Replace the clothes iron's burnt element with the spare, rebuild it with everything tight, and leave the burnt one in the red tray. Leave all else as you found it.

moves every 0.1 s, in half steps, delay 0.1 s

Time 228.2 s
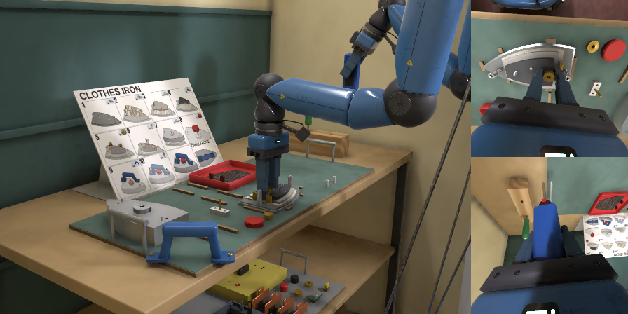C515 R583537633455586522456500410046e648535569 L519595534500600500447500415028e580534483

L500500500500388498500
L500500500500390500500
L500498500500390502500
L500498498500388500500
L500500498500388500500
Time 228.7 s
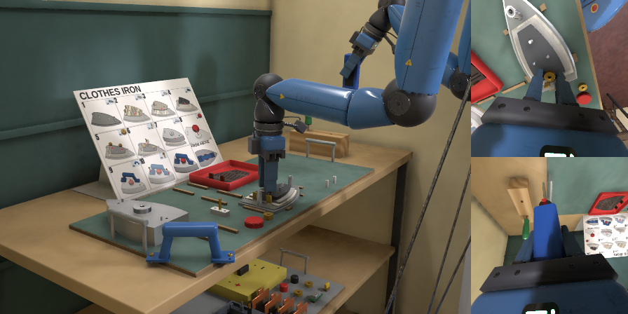C515 R583537633455586522456500410046e647535569 L519595534500600500549500413028e580534483

L500500500500390500500
L500498502500390500500
L500498500500388500500
L500500498500390500500
L500500498500390502472
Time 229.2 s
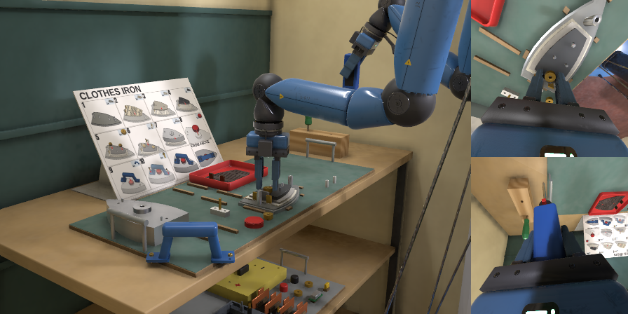C515 R582537633455587522456500410046e647535569 L519595534500600500600500500028e580534483

L502500500500388502500
L500500500500396500500
L500500498500436500500
hold
hold
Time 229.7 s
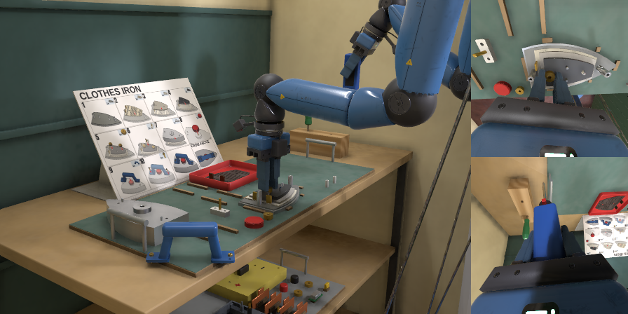C515 R583537633455586522456500410046e648535569 L519595534500600500576500565019e580534483

hold
L498498500500500500500
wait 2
L498498498500548500500
L498498498500594500500
L498498498500610500500
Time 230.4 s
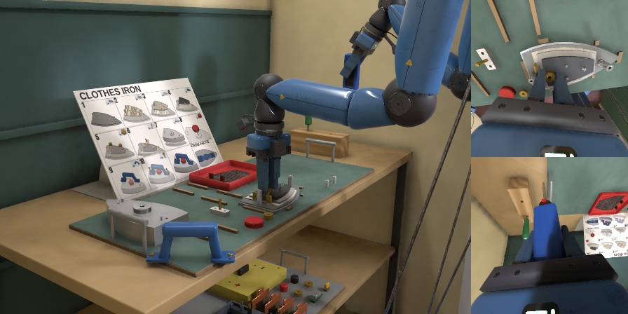C515 R583537633455586522456500410046e647535569 L519595534500600500593500536019e580534483

L498498498500614500500
L498498498500614500500
L498498498500612500500
L498498498500612500500
L498498498500614500500
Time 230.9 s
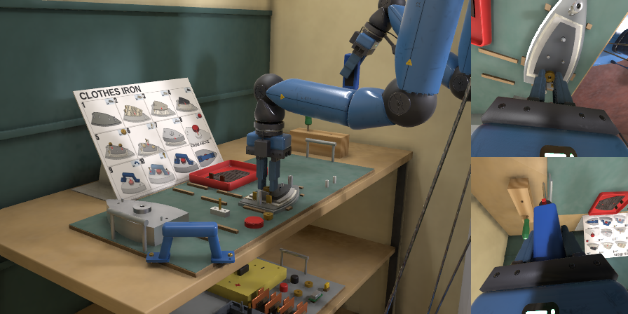C515 R583537633455586522456500410046e648535569 L519595534500600500577500436019e580534483

L498498498500614500500
L498498498500614500500
L498498498500612500500
L500498498500612500500
L500498498500614500500
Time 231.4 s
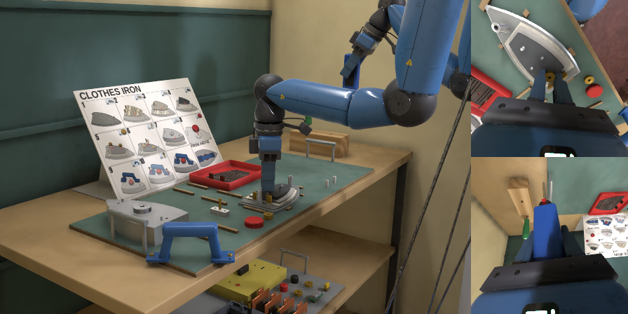C515 R583537633455586522456500410046e648535569 L519595534500600500482500402019e580534483

L500498498500614500500
L500498498500612500500
L498498498500612500500
L498498498500612500500
L498498498500612500500
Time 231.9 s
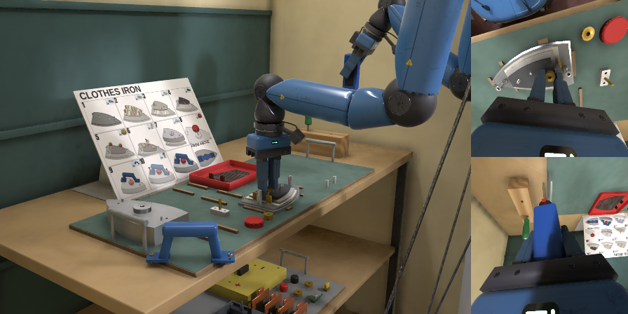C515 R583537633455586522456500410046e648535569 L519595534500600500405500469019e580534483

L498498498500612500500
L498498498500612500500
L498498498500612500500
L498498498500610500500
L498498498500612502500
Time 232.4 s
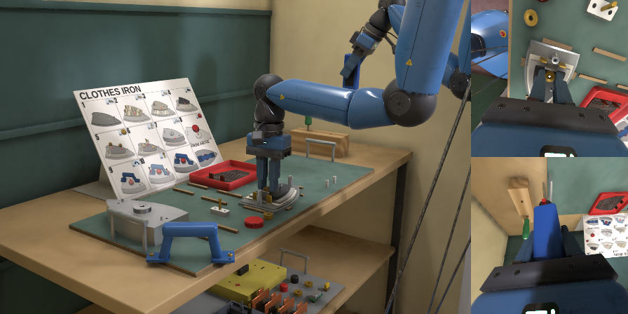C515 R583537633455586522456500410046e648535569 L519595534500600500426500568019e580534483

L498498498500612502500
L498498498500612500500
L498498498500612500500
L498498500500610502500
L498498500500604502514
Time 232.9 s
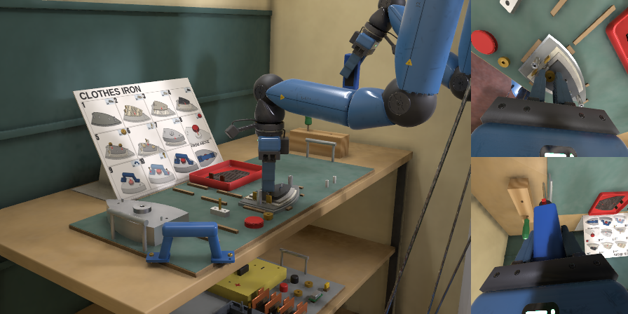C515 R583537633455586522456500410046e647535569 L519595534500600500523500597019e580534483

L498498500500564500508
L498498500500522500500
hold
hold
hold
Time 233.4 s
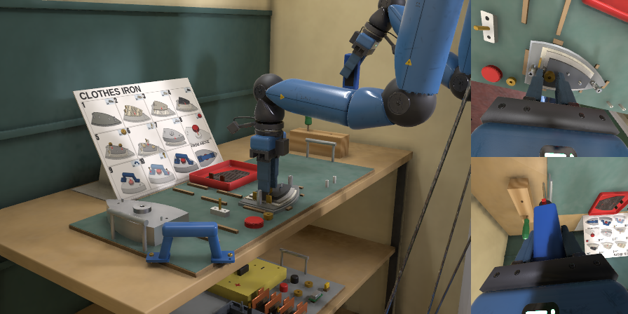C515 R582537633455586522456500410046e647534569 L519595534500600500550500586027e580534483

L500498498500492500500
L500498498500452500500
L500500500500410500500
L500500500500392500500
L500500500500390500500
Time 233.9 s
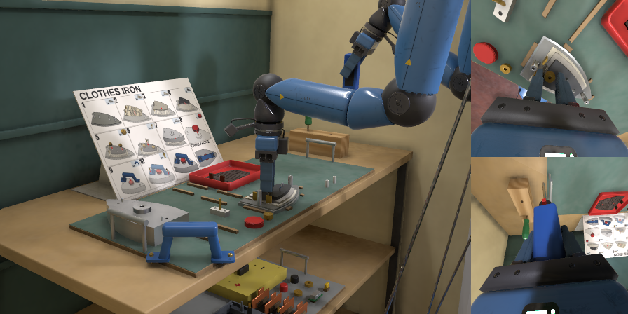C515 R583537633455586522456500410046e648535569 L519595534500600500496500600027e580534483

L500500500500390500500
L500500498500388500500
L502498498500388500500
L502498500500390500500
L502500500500390500500
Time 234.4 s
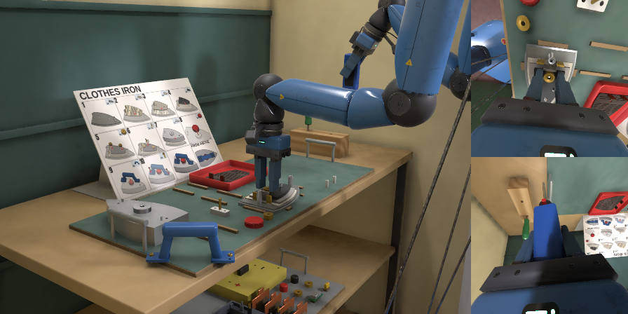C515 R583537633455586522456500410046e648535569 L519595534500600500411500545027e580534483

L500500500500388500500
L500500498500388500500
L500500498500390500500
L500500498500390500500
L500498500500388500500
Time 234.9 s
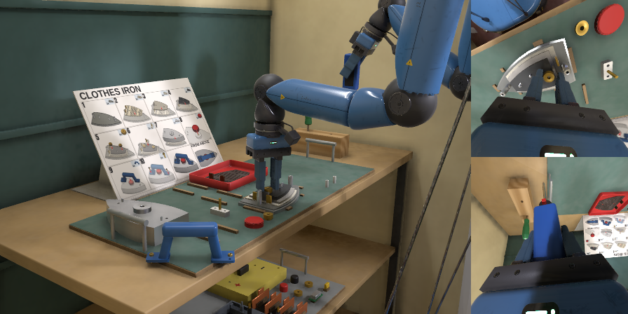C515 R583537633455586522456500410046e648535569 L519595534500600500417500444027e580534483

L500498500500388500500
L500500500500390500500
L502500500500390500500
L502498500500388500500
L500498500500388500500
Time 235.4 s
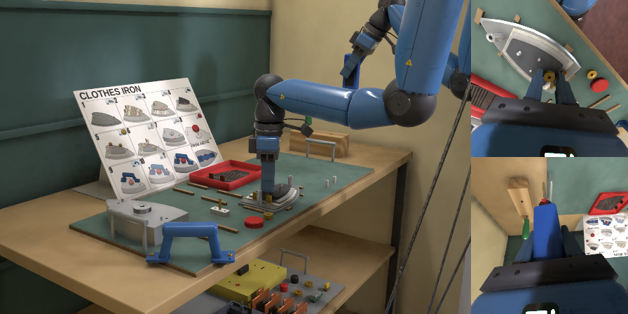C515 R583537633455586522456500410046e648535569 L519595534500600500509500400027e580534483

L498498500502390500473
L500500500502390500500
L500500498500396500500
L500500498500436500500
L500498500500478500500
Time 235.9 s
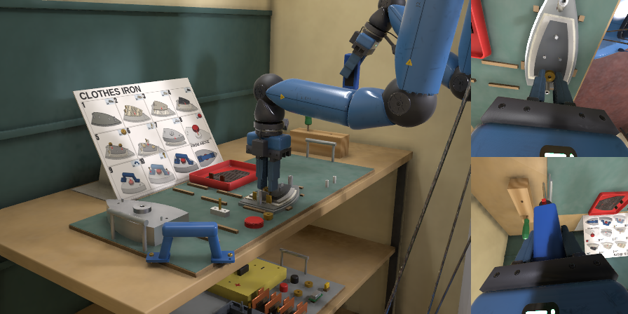C515 R583537633455586522456500410046e648535569 L519595534500600500584500446019e580534483

hold
hold
hold
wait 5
L500496502500546500500
L500498502500594500500
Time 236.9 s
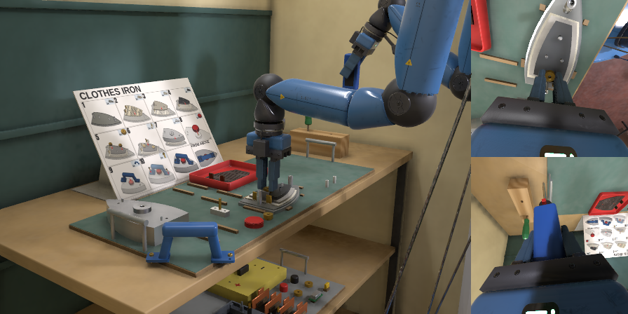C515 R582537633455586522456500410046e647535569 L519595534500600500576500436019e580534483

L500498500500610500500
L500498500500612500500
L500498500500612500500
L500498500500610500500
L500498498500610500500
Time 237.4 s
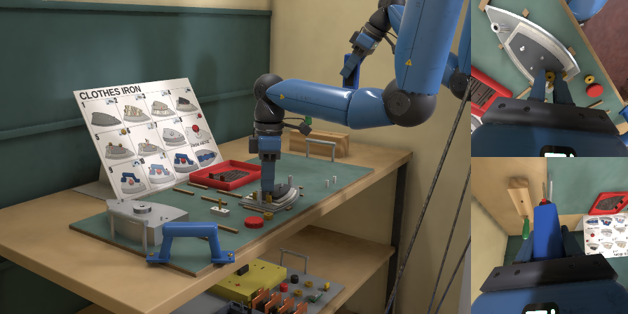C515 R583537633455586522456500410046e648535569 L519595534500600500481500402019e580534483

L500498498500610500500
L500498498500610500500
L500498498500612500500
L500498498500612500500
L500498498498612500500
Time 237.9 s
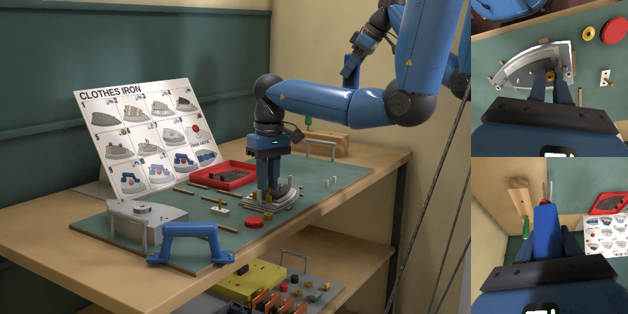C515 R583537633455586522456500410046e648535569 L519595534500600500405500468019e580534483

L498496498498612500500
L500496498500614500500
L500498500502614500500
L500500500502612500500
L500504498500610502500
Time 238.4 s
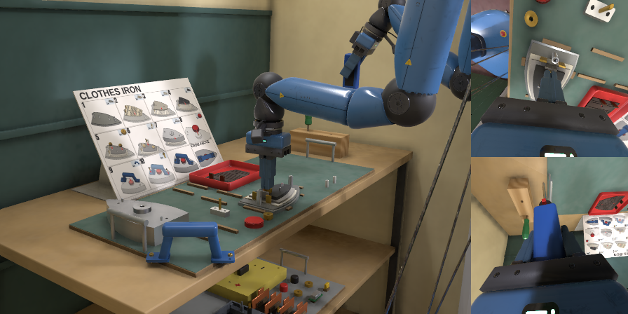C515 R583537633455586522456500410046e647534569 L519595534501600500426500568000e580534483

L500500500500606502500
L500500500500584500500
L500500498500558500500
L502502498500536500500
L502502498500522500500
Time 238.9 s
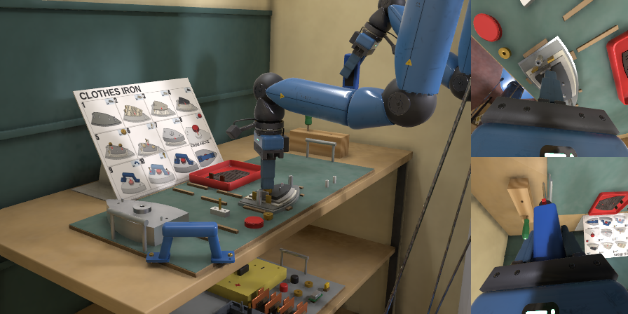C515 R583537633455587522456500410046e648534569 L519595534500600500487500599000e580534483

hold
L500502498500502500500
hold
hold
L500502498500500500527
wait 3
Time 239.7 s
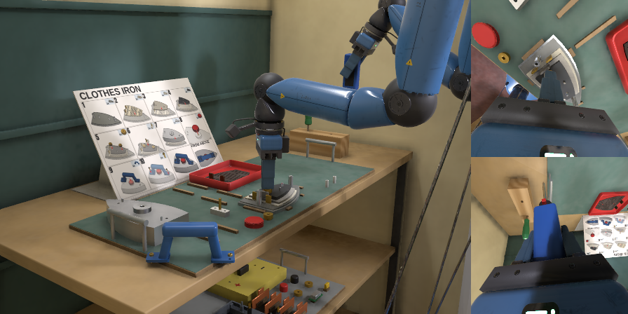C515 R583537633455586522456500410046e648535569 L519595534500600500492500600000e580534483

hold
hold
L500498500
hold
L500498500500474500500
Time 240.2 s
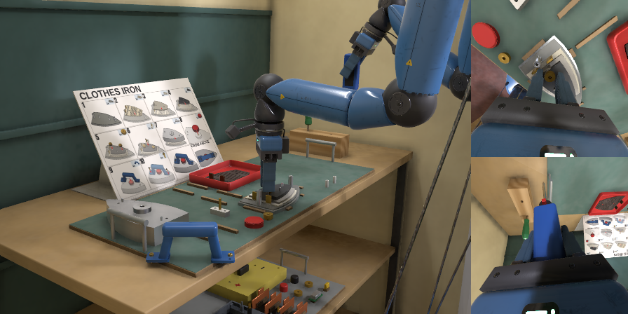C515 R582537633455587522456500410046e647535569 L519595534500600500492500600027e580534483

L500498500500430500500
L500500500500400500500
L500500500500390500500
L500500500500390500500
L500498500500390500500
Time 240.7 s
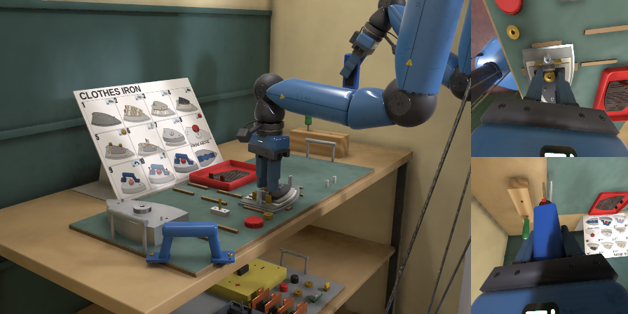C515 R583537633455586522456500410046e647535569 L519595534500600500424500565027e580534483

L500498500500390500500
L500498500500390500500
L500500500500390500500
L500500498500390500500
L500500498500390500473
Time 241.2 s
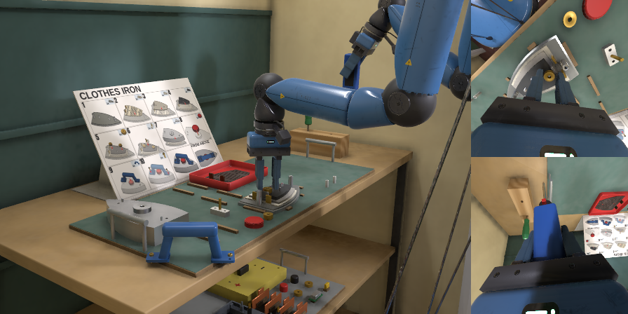C515 R583537633455586522456500410046e647535569 L519595534500600500406500467027e580534483

L500500498500390500500
L502498500500414500500
L500498500500460500500
L500500500502490500500
hold
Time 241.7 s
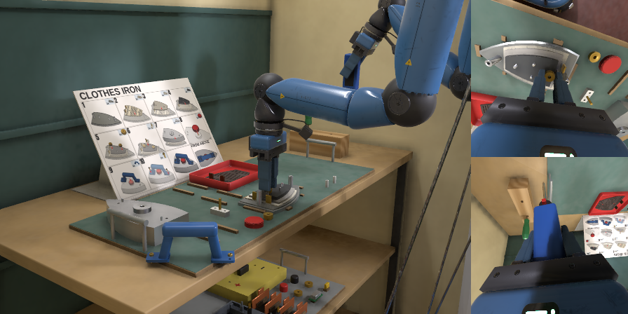C515 R583537633455586522456500410046e647534569 L519594534500600500450500414000e580534483

hold
hold
hold
L500502498500548500500
L498502498500594500500
L498502498500610500500
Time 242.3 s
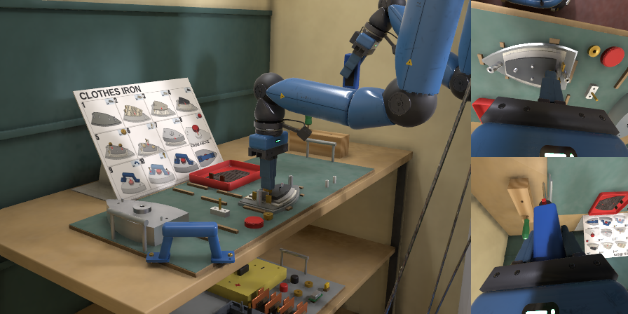C515 R583537633455586522456500410046e648535569 L519595534500600500423500436000e580534483

L500502500500612500500
L500502500500612500500
L500502502500612500500
L500502502500612500500
L500502502500612500500
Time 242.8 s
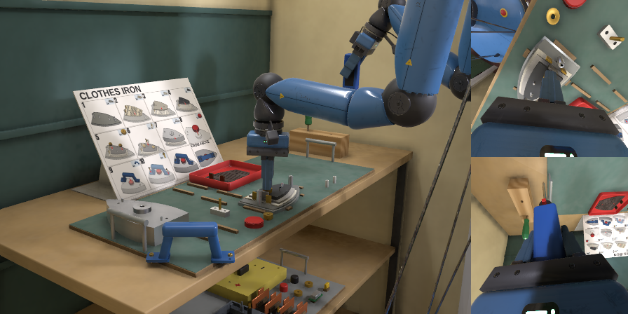C515 R583537633455586522456500410046e647535569 L518595534500600500407500536000e580534483

L502502500500612500500
L502502498500608500500
L502502498500584500500
L502502498500556500500
L500502498500536500500
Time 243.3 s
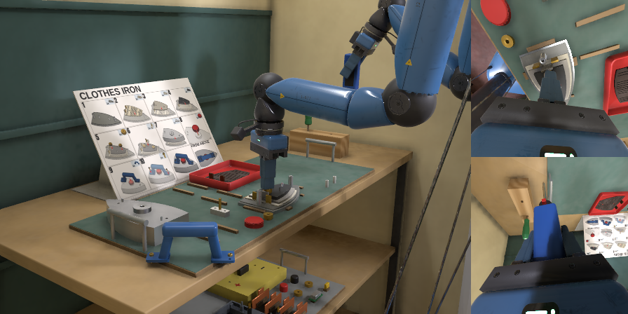C515 R583537633455586522456500410046e648535569 L519595534500600500466500594000e580534483

L500502498500522500500
L498502498500510500500
hold
hold
L498498500
L498496500500500500527
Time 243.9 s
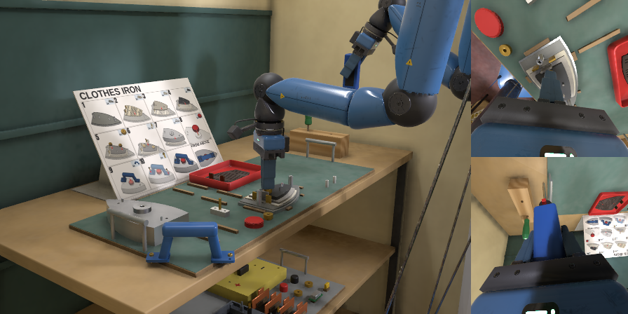C515 R583537633455586522456500410046e648535569 L519595534500600500476500597000e580534483

L498494500
hold
hold
L502498500
hold
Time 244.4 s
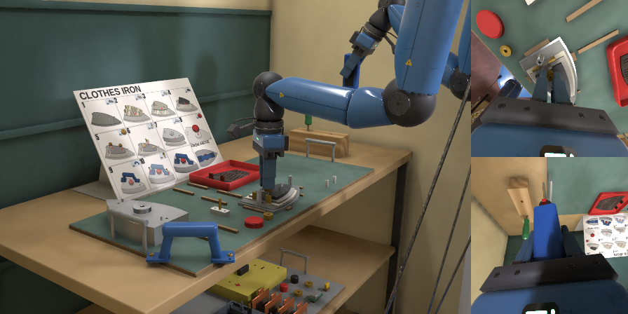C515 R583537633455586522456500410046e647535569 L519594534500600500476500597027e580534483

hold
hold
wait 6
L500500500500456500500
L500502500500414500500
L500502500500402500500
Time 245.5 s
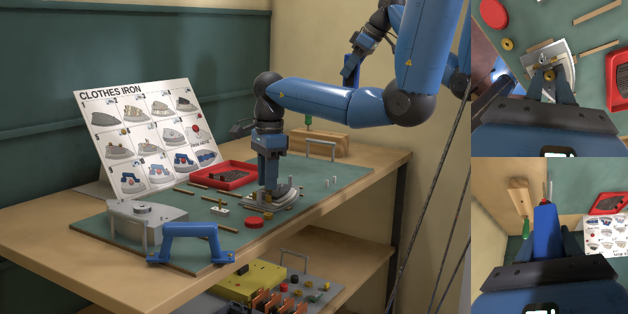C515 R583537633455586522456500410046e647535569 L519594534500600500447500585027e580534483

L500500500500400500500
L500500500500400500500
L502502500500406500500
L502504500500442500500
L500504498500480500473
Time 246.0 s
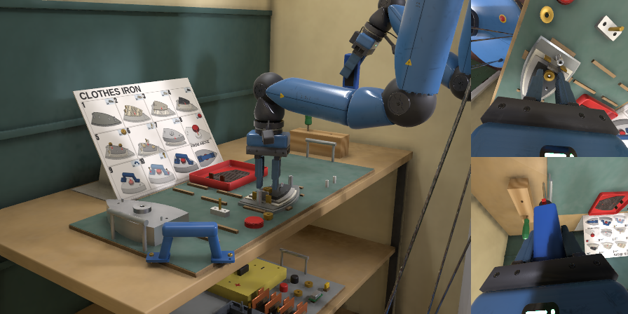C515 R583537633455586522456500410046e647535569 L519595534500600500402500519027e580534483

hold
hold
L500500500
hold
hold
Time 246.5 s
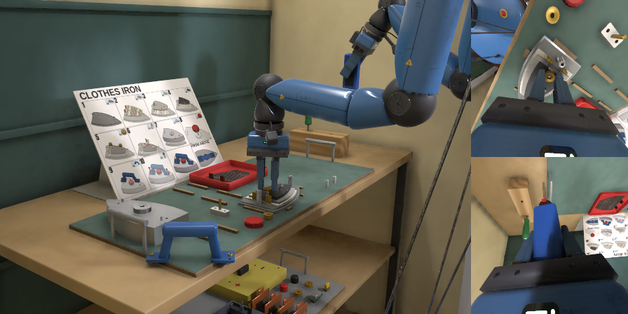C515 R583537633455586522456500410046e648535569 L519595534500600500401500517020e580534483

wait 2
L500500500500536500500
L500500500500570500500
L500500500500582500500
L500500500500580500500
L500500500500566500500
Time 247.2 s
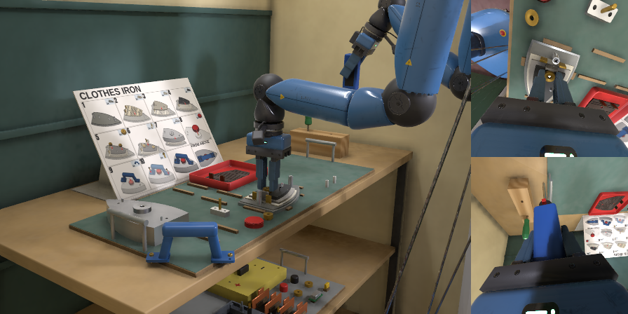C515 R583537633455586522456500410046e647535569 L519595534500600500422500562020e580534483

L500500500500552500500
L498500500500536500500
L498500500500524500500
L496500498500512502500
L496500498500504502500
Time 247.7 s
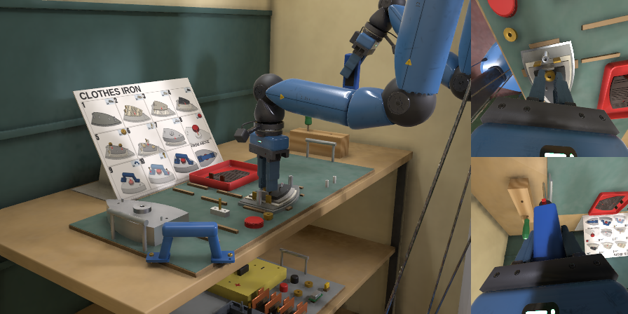C515 R583537633455586522456500410046e648535569 L519595535501600500449500586021e580534483

hold
hold
L496500500500538500500
L496500500500578500500
L496500500500590502500
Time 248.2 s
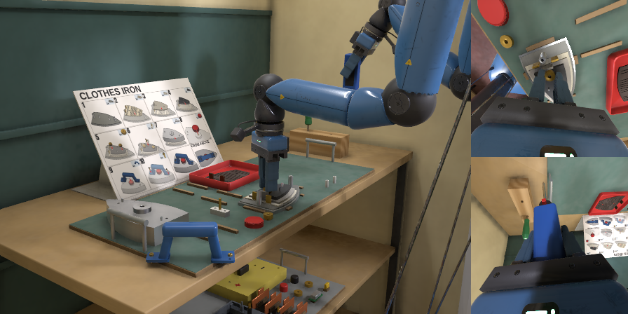C515 R583537633455586522456500410046e648535569 L519595534501600500477500597020e580534483

L496500500502588502500
L500500500500574500500
L500500500500556500500
L500500498500538500500
L500500498500524500500
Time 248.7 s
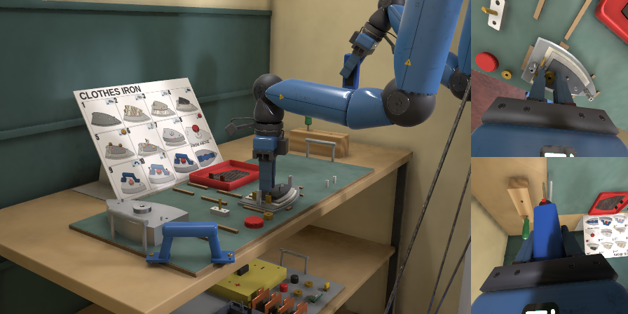C515 R583537633455586522456500410046e647535569 L518595535500600500535500594021e580534483

L500500498500514500500
hold
hold
L500500498500500500514
L500500498500500500509
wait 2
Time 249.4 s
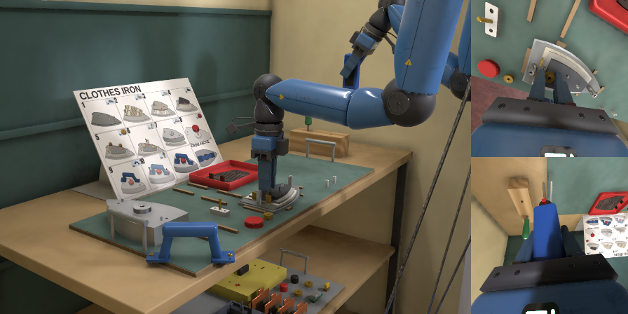C515 R583537633455586522456500410046e648535569 L518595535500600500540500591023e580534483

hold
hold
L502496500
L500482500
L501470494500496500500
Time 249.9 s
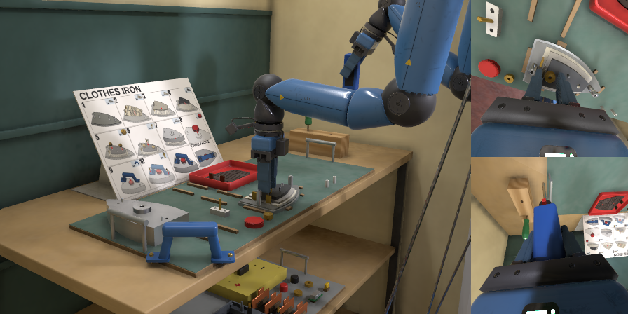C515 R582537633455587522456500410046e647535569 L519595534500600500540500591030e580534483

L498472478500466500500
L498480460500434500500
L498490443500412500500
L497496435500398500500
L499500434500392500500
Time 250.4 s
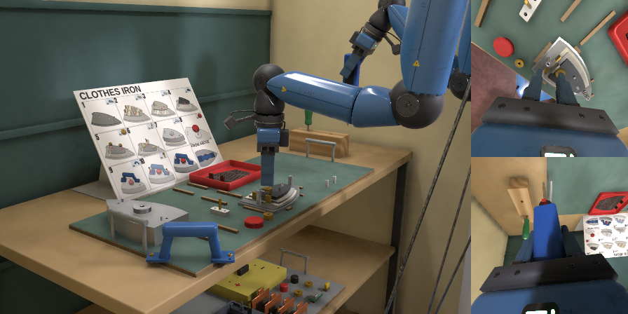C515 R583537633455586522456500410046e647535569 L518589525500600500488500599030e585535479

L499504436498396500500
L500520446498414500500
L500536462500436500500
L500538478500464500500
L501530492
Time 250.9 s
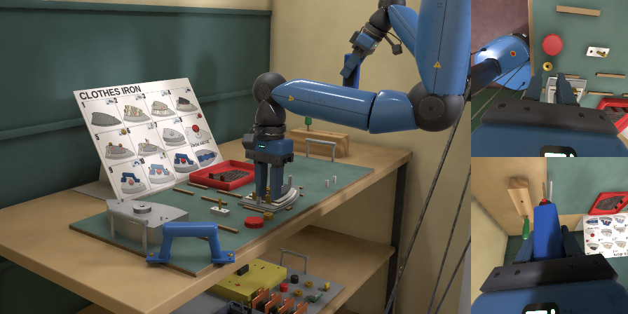C515 R583537633455586522456500410046e648535569 L518595510500600500420500560030e590535475

L502516498
hold
L500500500
hold
L500502500
L502510498
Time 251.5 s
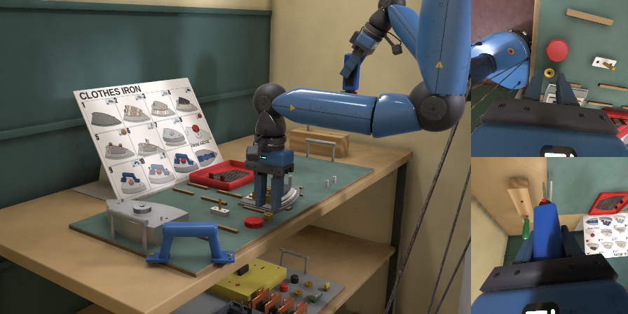C515 R583537633455586522456500410046e647535569 L518598510500600500419500559030e590535475

L502518498
L500520498
L498516498
hold
L500502500
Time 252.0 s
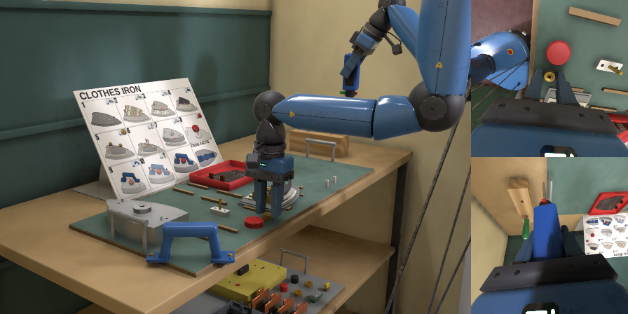C515 R583537633455586522456500410046e647535569 L518602510500600500419500559030e590535475

L500500500500500500470
hold
hold
hold
hold
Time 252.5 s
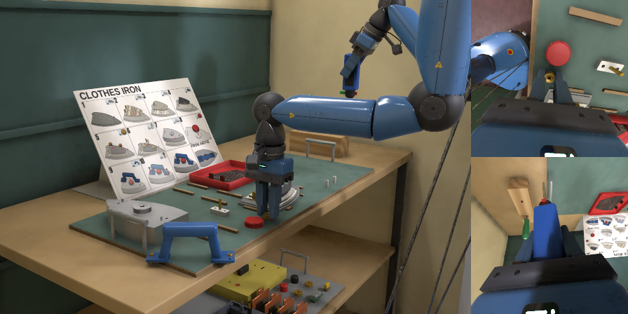C515 R583537633455586522456500410046e647535569 L518602510500600500419500559019e590535476

hold
L500496500
L500486500
L500476500
L500482498
hold
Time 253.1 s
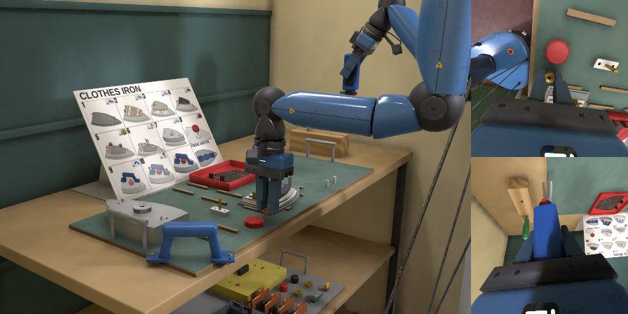C515 R583537633455586522456500410046e647535569 L518599510500600500419500559019e590535475

hold
hold
hold
L502484500
L502468500
L504458502
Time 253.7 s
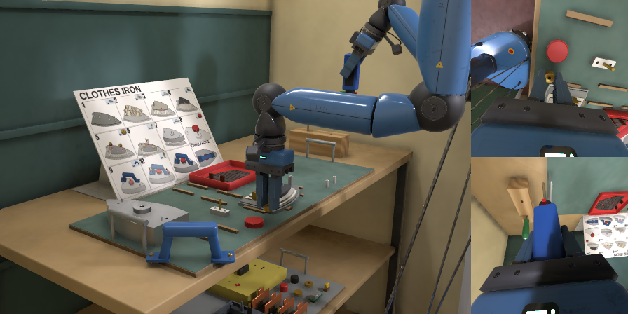C515 R582537633455587522456500410046e647535569 L518595510500600500419500559019e590535475

L503456506500494500500
L505468513500462500500
L506486519500428500500
L507494525500408500500
L507496527500400498500
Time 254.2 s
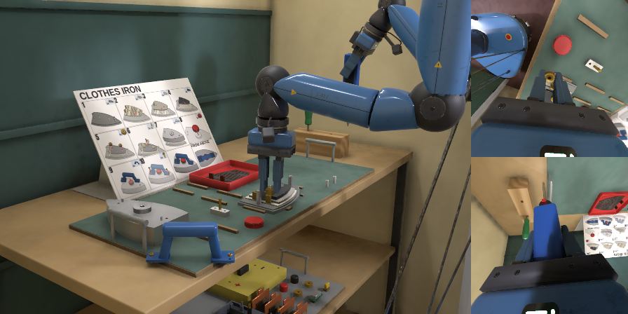C515 R583537633455587522456500410046e648535569 L519588514500600500401500516019e590535476

L509498529500396498500
L509498531500394500500
L509498531500394500500
L509500531502396500500
L508502533502396500500
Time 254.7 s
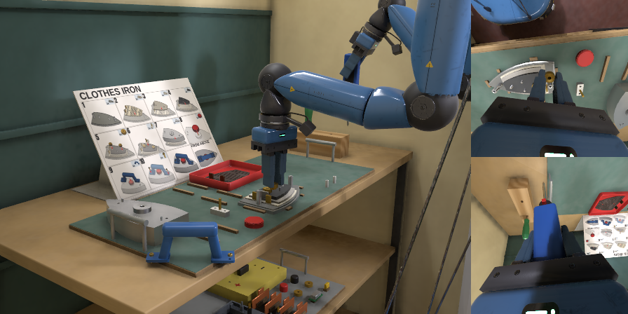C515 R583537633455586522456500410046e647535569 L522588522500600500433500425019e587535477

L510500533500394500500
L510498533500394500500
L510498533500396500500
L510500533500396500500
L511498531502396500500
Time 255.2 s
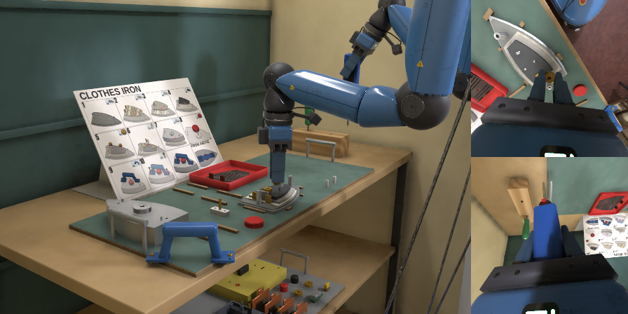C515 R583537633455587522456500410046e647535569 L524588532500600499527499404019e584535480

L509498531502394500500
L509498531500394500500
L508498533500396500500
L508498533502396500500
L509500531502394500500
